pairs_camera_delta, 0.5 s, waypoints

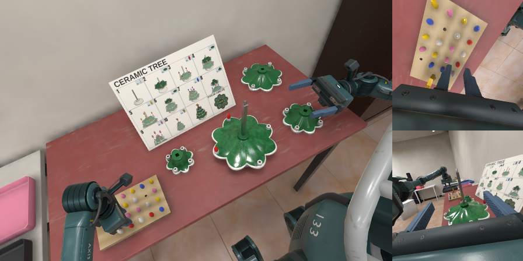R 329 -94 639, -96 25 -12, -27 -78 57, 110. L -212 258 620, 15 55 82, 62 60 -51, 28. Base. Camera 1518, -15 -55 -82

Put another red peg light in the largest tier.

R: position x=+0 y=+0 z=+0 | L: position x=+2 y=+46 z=+50 rotation rx=+0.3 ry=+1.6 rz=+2.2
